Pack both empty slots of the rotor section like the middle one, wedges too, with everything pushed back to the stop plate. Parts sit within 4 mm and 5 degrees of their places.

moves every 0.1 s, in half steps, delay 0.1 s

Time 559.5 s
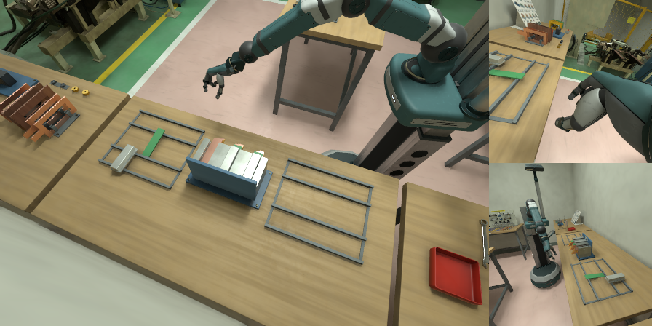C561 R471681438471589465421498562031t515515625i515578625m506544575e584589431

B551500495
B559500492
B564500490
B566500489
B564500488
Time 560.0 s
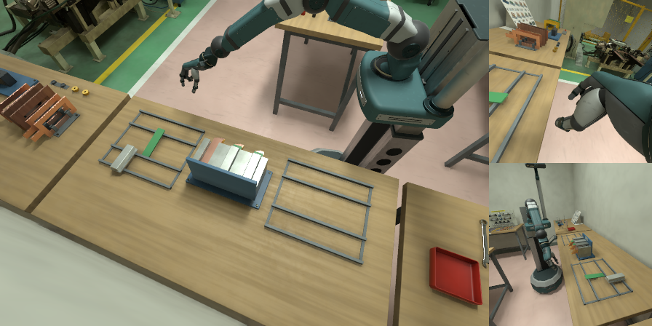C561 R442682448471589466423499564031t515515625i515578625m506544575e559589437

B559500488
B551500490
B540500492
B527500494
B514500497
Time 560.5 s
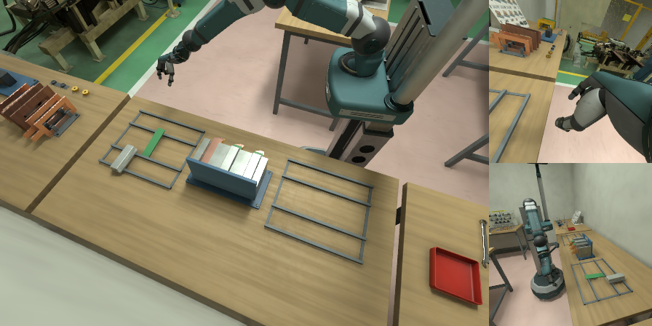C561 R417683460470589467425499566031t515515625i515578625m506544575e531589445

hold
hold
hold
hold
R494508477500496500500
